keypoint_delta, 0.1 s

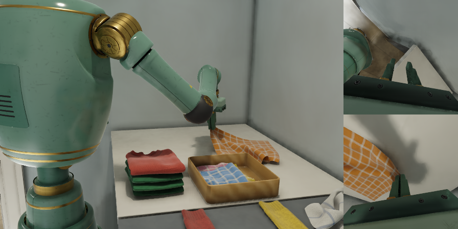R 166 347 1222, 10 99 9, -85 4 53, 2. L -301 360 1309, 18 94 31, 68 -34 65, 30. Base. Camera 1222, 0 24 97, 100 -1 0

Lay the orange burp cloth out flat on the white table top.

R467500506497501496488501497 L500500500 B500500500
